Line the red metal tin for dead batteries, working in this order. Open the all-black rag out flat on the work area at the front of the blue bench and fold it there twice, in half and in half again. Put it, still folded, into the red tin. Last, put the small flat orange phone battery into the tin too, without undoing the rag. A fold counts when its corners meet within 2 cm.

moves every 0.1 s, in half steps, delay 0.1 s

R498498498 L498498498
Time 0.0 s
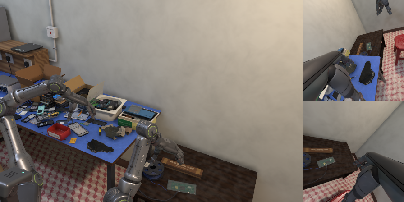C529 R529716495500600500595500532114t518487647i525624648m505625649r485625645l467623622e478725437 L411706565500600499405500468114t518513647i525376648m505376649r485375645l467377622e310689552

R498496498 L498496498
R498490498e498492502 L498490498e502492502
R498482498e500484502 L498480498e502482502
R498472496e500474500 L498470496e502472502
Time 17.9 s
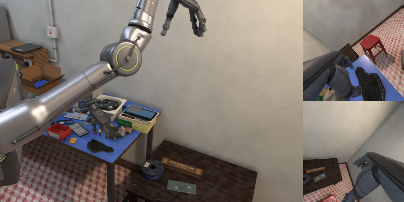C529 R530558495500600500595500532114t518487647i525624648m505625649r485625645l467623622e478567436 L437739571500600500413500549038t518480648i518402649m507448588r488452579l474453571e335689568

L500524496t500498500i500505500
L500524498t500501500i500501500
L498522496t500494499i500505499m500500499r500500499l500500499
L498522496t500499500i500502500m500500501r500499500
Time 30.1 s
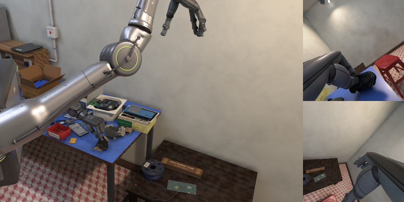C529 R530558495500600500595500532114t518487647i525624648m505625649r485625645l467623622e478567436 L437744568548584474426554541000t518454649i520438650m507447575r488449567l474450560e322691561

L472534511
L472530511
L472526511502500504500
L470524511504500506500
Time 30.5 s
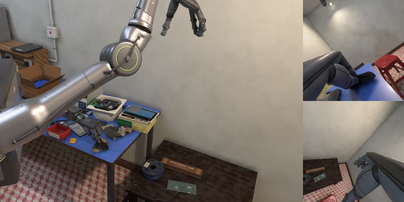C529 R529558495500600500595500532114t518487647i525624648m505625649r485625645l467623622e478567436 L432751571549583473427556540000t518454649i520438650m507447575r488449567l474450560e321693559

L472520511506500508500
L472520511506500508500
L474518511504500508500
L480514507
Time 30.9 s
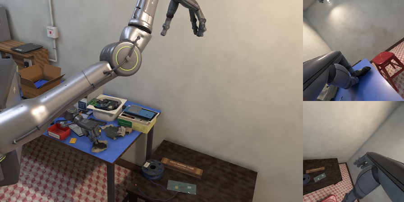C529 R529558495500600500595500532114t518487647i525624648m505625649r485625645l467623622e478567436 L428755573545586475425552541000t518454649i520438650m507447575r488449567l474450560e320692560

L490506502502500502500
L496500498
hold
hold
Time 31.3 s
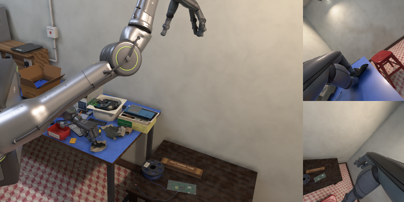C529 R530558495500600500595500532114t518487647i525624648m505625649r485625645l467623622e478567436 L426756574544586476424550542000t518454649i520438650m507447575r488449567l474450560e319691560

Li505530485
Lt502476490i503522490m500500503r500501502l501501502
Lt501492496i500503498m500501507r500501503l501502506
Lt499504499i497490500m500503510r500503510l500501507
Lt499506500i497492499m500502509r500502506l501502508
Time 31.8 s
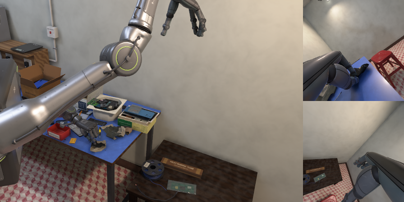C529 R530558495500600500595500532114t518487647i525624648m505625649r485625645l467623622e478567436 L426756574544587476424550542000t519453648i521436650m507448579r488450569l474452564e319691560

Lt499507500i498492499m500500507
Lt500504501i500497500m500500503r500500502l501501503
Lt500501500m500499502r500500502
Lt500499500i500499500r500501503
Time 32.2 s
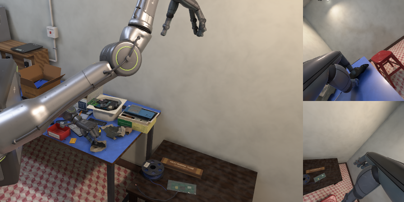C529 R529558495500600500595500532114t518487647i525624648m505625649r485625645l467623622e478567436 L426756574544586476424550542003t518459648i519429649m507448588r488452577l475453571e319691560

Lt500494499i500504499m500500499r500500501l500500499
Lt501492498i501507498m500500496r500500497l500500497
L502498498t501492498i501507498l501500497
L504496496t500496499i500503499m500500496r500500497l501499497
L506496496t499500500i500499500m500500496r500500497l501499497
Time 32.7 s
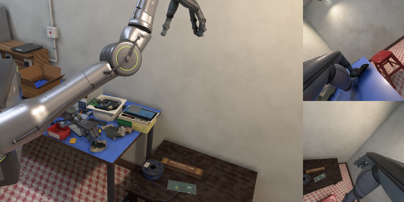C529 R530558495500600500595500532114t518487647i525624648m505625649r485625645l467623622e478567436 L426756574544586476424550542000t519452646i520434648m507448585r488452575l475453568e319691560

L506496494t500501501i500498501m500500496r500500497
L506496494t500502501r500499498l500499498
L506496494i499498501
L506496494502492504500t500503500i499498500m500500501r500499501l500500501
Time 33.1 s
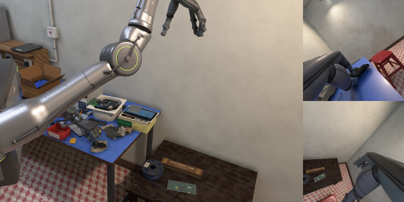C529 R530558495500600500595500532114t518487647i525624648m505625649r485625645l467623622e478567436 L427756573544587476424550542000t518453647i520432648m508448581r489452572l475452565e320692560

L508496494504484508500t500504501i499498501m500500503r500501503
L506496494506478510500t500508501i499494501r500503504l500501502
L506494496506478508500t500505501i500497501m500500503r500502504l500500502
L506494496504480506500t500506500i500495500m500500503l500500502
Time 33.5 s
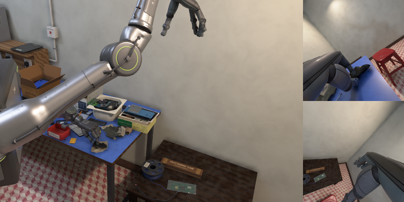C529 R530558495500600500595500532114t518487647i525624648m505625649r485625645l467623622e478567436 L428756573542589480419546537001t518458648i519429649m508448583r489453574l475452566e318692558

L506494496502482504500t500501500i500500499r500499502l500500502
L508494496502484504500t500503500i499497500m500500503l500500502
L508494496502486504500t500501500i499499500r500499502
L508494496502488504500t500504500i499495501l500500501
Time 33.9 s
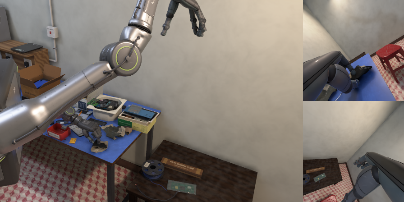C529 R530558495500600500595500532114t518487647i525624648m505625649r485625645l467623622e478567436 L430756573540590487414543528007t518463648i519427649m508448586r489453577l474452569e315693556

L506494496502488504500t500501500i500499500l500501501
L506496496502488506500t500504500i500496500
L508496498504486510500t500500499i500499500l501501501
L508496498504488512500t500503500i499496500
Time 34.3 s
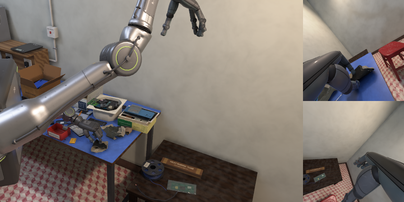C529 R530558495500600500595500532114t518487647i525624648m505625649r485625645l467623622e478567436 L431755573539592490411540522012t518465648i518424649m508448588r489452579l474453570e314693555

L508496498504488512500t500501500i499499500
L508496498504488510500t500504500i500496500
L508498498502488510500t500501500i500499500
L508496498502490510500t500504500i500496500
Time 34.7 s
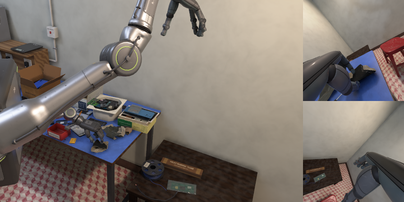C529 R530558495500600500595500532114t518487647i525624648m505625649r485625645l467623622e478567436 L432755573532594494407533515016t518468648i518421649m508448588r489452579l475454571e315694554

L508498498502492508500t500506500i500493500
L506496498502494506500t501509500i500491500
hold
L500496498t500504500
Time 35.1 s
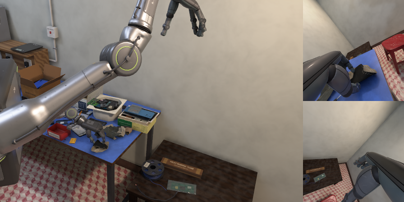C529 R530558495500600500595500532114t518487647i525624648m505625649r485625645l467623622e478567437 L434755574528596497405528511026t518474648i518414649m508448588r489452579l475454571e316695553

hold
hold
hold
L498484498498488502500t500499500i500501500
L500472496496476506500
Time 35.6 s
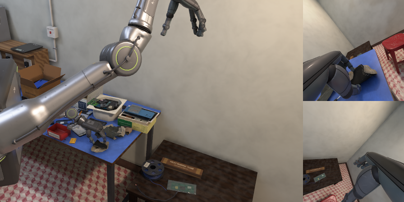C529 R529558495500600500595500532114t518487647i525624648m505625649r485625645l467623622e478567437 L434755574527596497404527510031t518478648i518411649m508448588r489452579l475454571e316695553

L500462496496466508500
L502460496496462508500
L504466496496460508500
L508474496494458510500
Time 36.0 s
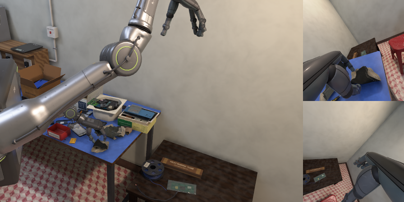C529 R529558495500600500595500532114t518487647i525624648m505625649r485625645l467623622e478567436 L434750574523597499403523493030t518477648i518411649m508448588r489452579l475454571e315695552

L512484496494456510500
L514492496494456510500
L516498494494454510500
L516500494494454512500
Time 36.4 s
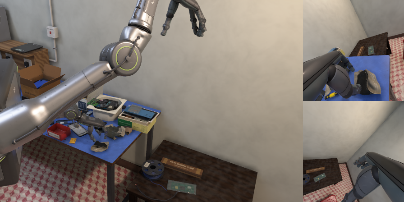C529 R530558495500600500595500532114t518487647i525624648m505625649r485625645l467623622e478567437 L435747573518598500407517467030t518477648i518411649m508448588r489452579l475454571e317699548

L518500494494454512500
L516500494496456512500
L518500494496456512500
L516500494494456512500
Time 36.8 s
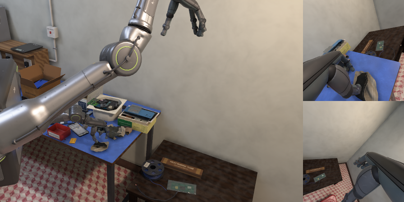C529 R530558495500600500595500532114t518487647i525624648m505625649r485625645l467623622e478567437 L438748573512599500419509443030t518477648i518411649m508448588r489452579l475454571e326705542

L518500494494454512500
L516500494494454512500
L516502494494454512500
L516502494494456512500
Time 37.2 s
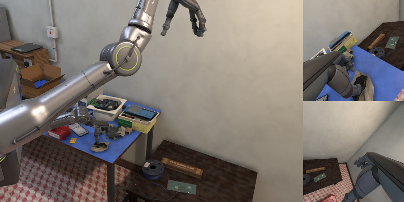C529 R530558495500600500595500532114t518487647i525624648m505625649r485625645l467623622e478567437 L441748573506600498437502422030t518477648i518412649m508448588r489452579l475454571e337710536

L514508494494460512500
L512514494496464510500
L508524496496472510500
L504528498498478508500
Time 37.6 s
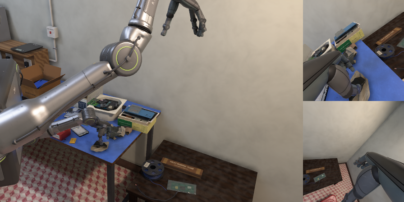C529 R530558495500600500595500532114t518487647i525624648m505625649r485625645l467623622e478567437 L443750572501600494459495409030t518477648i518412649m508448588r489452579l475454571e349713531

L500530498498486506500
L500526496500492502500
L498522498500496500500
L498518498
